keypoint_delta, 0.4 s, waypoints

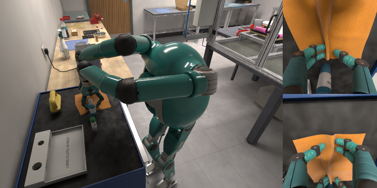R -319 604 839, 0 100 0, 94 0 35, 24, tips 0 -20 143, 12 21 145, -12 21 145. L -268 605 701, 0 100 0, 94 0 35, 20, tips 0 18 142, 12 -20 144, -12 -20 144. Base. Camera 619, -1 60 80, 100 1 0

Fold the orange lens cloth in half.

R500500500484499494516500506t500490503i500508502m500507502 L500501500508499503494499498t500506503i500496503m500497503 B500500500
